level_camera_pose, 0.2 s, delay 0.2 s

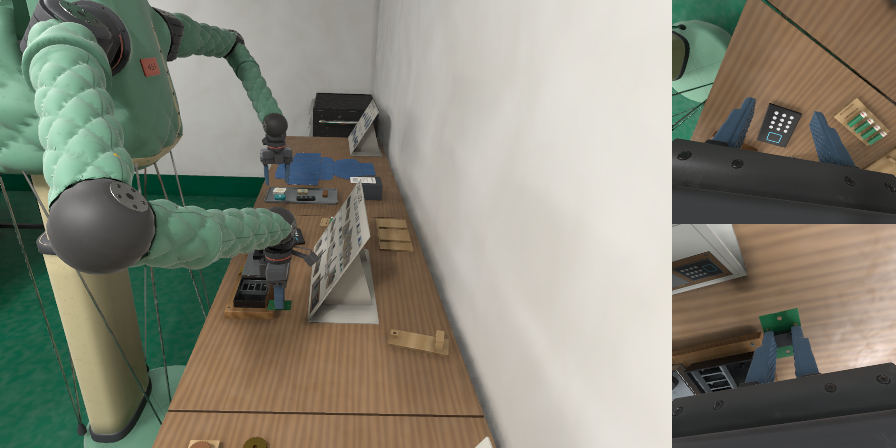R -121 649 924, 1 100 0, 0 0 -100, 19. L -204 565 1578, 0 100 0, 94 0 34, 64. Base. Camera 745, 1 42 91, 100 -3 0
R470662481501600500500500400019 L449641644500600500594500534064 B500500500

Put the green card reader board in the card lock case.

R451667499500600500500500400000 L449641645500600500594500534064
